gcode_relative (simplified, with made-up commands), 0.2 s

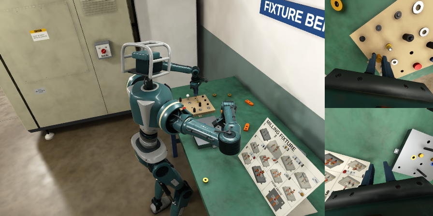R 320 -308 163, 0 0 -100, -20 98 0, 27. L 541 276 80, 0 0 -100, -89 -45 0, 17. Base. Camera -402 -1025 1085, 35 74 -57, 86 -50 -11

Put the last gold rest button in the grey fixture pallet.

T2 G91 G1 X-16.3 Y-39.4 Z17.3 A-0.2 B0.0 C1.7 S0.0
